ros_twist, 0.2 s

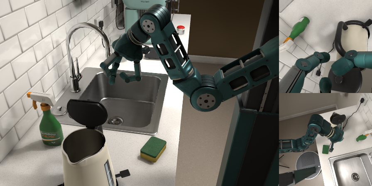R 89 -554 303, 21 -42 -88, 88 48 -1, 10, tips 0 0 152, 17 10 113, -17 10 113. Camera 784 -333 709, -83 -16 -53, -19 98 0

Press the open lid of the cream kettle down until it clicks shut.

twist: {linear: {x: 0.079, y: 0.009, z: 0.053}, angular: {x: -0.55, y: -0.33, z: -0.15}}
gripper: {position: 0.010}
thumb: {thumb_x: 0.000, thumb_y: 0.000, thumb_z: 0.000}
index: {index_x: 0.000, index_y: 0.000, index_z: 0.000}
middle: {middle_x: 0.000, middle_y: 0.000, middle_z: 0.000}
